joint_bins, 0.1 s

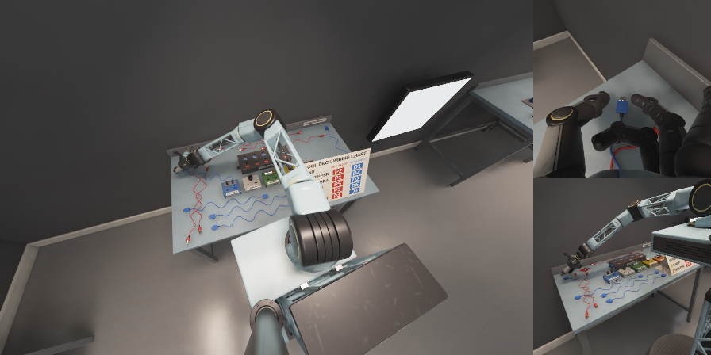R joints 13 93 59 83 32 -22 -16, 877 430 919, 54 54 -64, 71 -71 -1, 35, tips 0 -33 175, 30 126 155, 0 25 178, -30 -25 119. Torso joints 741. Camera 4 176 1878, 49 -21 -85, -40 -92 0

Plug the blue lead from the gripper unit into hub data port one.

128 131 129 127 125 126 129 58 128 128 128 128 128 128 128 128 128 128 128 128 128
